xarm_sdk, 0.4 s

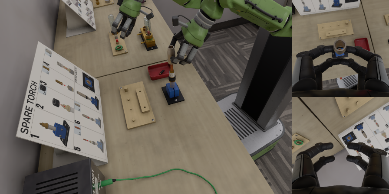R 635 -247 210, 57 -4 -82, 57 74 36, 30, tips 19 -23 131, 18 23 131, -18 23 130, -18 -23 131. L 524 -20 186, 50 -24 -83, -43 -90 0, 20, tips 18 17 131, 18 -20 131, -18 -5 131, -18 5 131. Base. Camera 828 455 640, -22 -62 -75, -88 46 -12
right.set_servo_cartesian([634.6, -247.4, 209.8, 156.5, 26.3, 131.4])
right.set_gripper_position(204)
right.move_thumb(18.9, -23.0, 131.2)
right.move_index(18.4, 23.3, 130.9)
right.move_middle(-18.4, 22.8, 130.5)
right.move_ring(-18.4, -22.7, 130.8)
left.set_servo_cartesian([524.3, -20.0, 186.4, 179.9, -33.9, -25.5])
left.set_gripper_position(138)
left.move_thumb(18.2, 16.5, 130.7)
left.move_index(18.4, -19.9, 131.0)
left.move_middle(-18.4, -5.0, 130.8)
left.move_ring(-18.4, 5.3, 131.2)
base.move(0.0, 0.0, 0.0)

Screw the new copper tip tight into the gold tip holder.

right.set_servo_cartesian([634.5, -247.3, 209.8, 156.5, 26.4, 131.4])
right.set_gripper_position(206)
right.move_thumb(18.9, -23.6, 130.9)
right.move_middle(-18.4, 22.6, 130.3)
right.move_ring(-18.4, -22.6, 130.7)
left.set_servo_cartesian([524.5, -19.0, 175.1, 179.9, -33.9, -25.5])
left.set_gripper_position(36)
left.move_thumb(18.8, 8.5, 125.9)
left.move_index(14.4, -7.9, 125.9)
left.move_middle(-18.4, 6.9, 123.6)
left.move_ring(-18.4, -6.7, 124.0)
base.move(-0.1, 0.0, 0.0)
